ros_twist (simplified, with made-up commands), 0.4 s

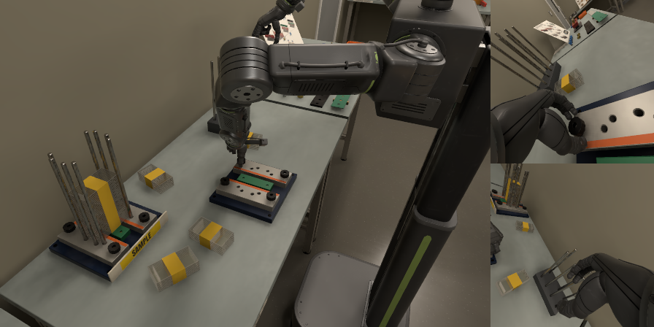R 507 -167 334, 0 0 -100, 92 40 0, 38, tips 13 14 104, 20 65 106, 5 65 105, -8 34 55, -18 32 50. L 469 116 55, 1 -2 -100, -41 91 -2, 38, tips 12 -14 104, 20 -65 105, 6 -65 105, -8 -34 55, -18 -33 50. Base. Camera 103 882 691, 33 -72 -61, -91 -42 1

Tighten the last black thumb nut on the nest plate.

right_twist: {linear: {x: 0.000, y: 0.000, z: 0.000}, angular: {x: 0.00, y: 0.00, z: 0.00}}
right_gripper: {position: 0.038}
right_thumb: {thumb_x: 0.000, thumb_y: 0.000, thumb_z: 0.000}
right_index: {index_x: 0.000, index_y: 0.000, index_z: 0.000}
right_middle: {middle_x: 0.000, middle_y: 0.000, middle_z: 0.000}
right_ring: {ring_x: 0.000, ring_y: 0.000, ring_z: 0.000}
right_little: {little_x: 0.000, little_y: 0.000, little_z: 0.000}
left_twist: {linear: {x: 0.000, y: -0.001, z: 0.002}, angular: {x: 0.01, y: 0.01, z: 0.81}}
left_gripper: {position: 0.038}
left_thumb: {thumb_x: 0.000, thumb_y: 0.000, thumb_z: 0.000}
left_index: {index_x: 0.000, index_y: 0.000, index_z: 0.000}
left_middle: {middle_x: 0.000, middle_y: 0.000, middle_z: 0.000}
left_ring: {ring_x: 0.000, ring_y: 0.000, ring_z: 0.000}
left_little: {little_x: 0.000, little_y: 0.000, little_z: 0.000}
cmd_vel: {linear: {x: 0.000, y: 0.000}, angular: {z: 0.000}}
